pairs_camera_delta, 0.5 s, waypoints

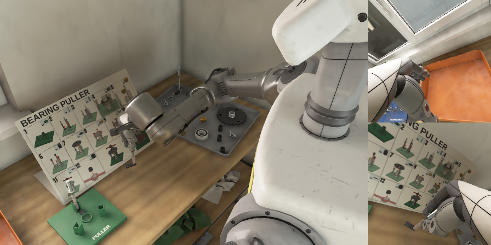R -170 70 1015, -1 77 64, -47 -57 67, 10, tips 16 37 134, 25 61 136, 6 64 135, -11 47 60. L -448 243 512, 0 78 63, 95 20 -25, 104, tips 9 10 133, 25 -112 135, 6 -113 135, -11 -113 131. Base. Camera 854, 0 -78 -63

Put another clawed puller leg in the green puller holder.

R: position x=-80 y=+100 z=-124 rotation rx=-0.3 ry=+7.8 rz=+5.9 grip=-10 thumb thumb_x=-3 thumb_y=+20 thumb_z=-7 index index_x=-2 index_y=-11 index_z=-4 middle middle_x=+1 middle_y=-9 middle_z=-4 ring ring_x=+0 ring_y=+0 ring_z=+0 | L: position x=+0 y=+1 z=+0 | base forward=+0 left=+0 turn_left=+0.0
